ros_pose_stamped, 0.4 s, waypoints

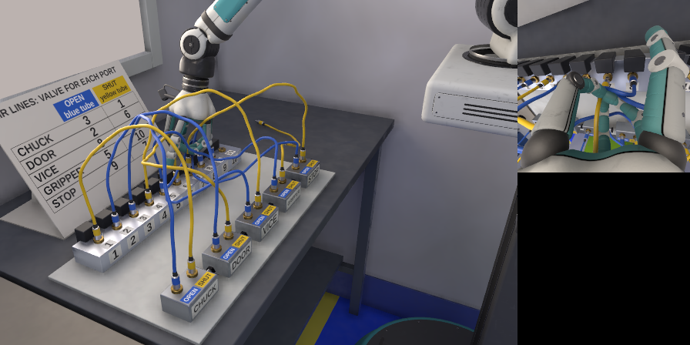R 672 250 964, 7 20 -98, -87 -46 -16, 0, tips 0 -7 133, 89 -29 145, 4 3 131, -6 8 132, -89 -29 146. Base. Camera 51 1040 1442, 42 -77 -47, -88 -47 -1
pose: {position: {x: 0.6716, y: 0.2499, z: 0.9641}, orientation: {x: -0.854, y: 0.509, z: 0.021, w: 0.107}}
gripper: {position: 0.0000}
thumb: {thumb_x: 0.0000, thumb_y: -0.0067, thumb_z: 0.1330}
index: {index_x: 0.0888, index_y: -0.0291, index_z: 0.1450}
middle: {middle_x: 0.0038, middle_y: 0.0033, middle_z: 0.1311}
ring: {ring_x: -0.0061, ring_y: 0.0083, ring_z: 0.1323}
little: {little_x: -0.0885, little_y: -0.0288, little_z: 0.1455}
base: {forward: 0.0000, left: 0.0000, turn_left: 0.000}

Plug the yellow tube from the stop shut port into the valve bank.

pose: {position: {x: 0.6720, y: 0.2501, z: 0.9608}, orientation: {x: -0.854, y: 0.509, z: 0.021, w: 0.108}}
thumb: {thumb_x: 0.0000, thumb_y: 0.0084, thumb_z: 0.1183}
index: {index_x: 0.0888, index_y: -0.0292, index_z: 0.1450}
middle: {middle_x: -0.0043, middle_y: -0.0055, middle_z: 0.1203}
ring: {ring_x: 0.0040, ring_y: -0.0061, ring_z: 0.1195}
base: {forward: 0.0000, left: -0.0001, turn_left: 0.000}
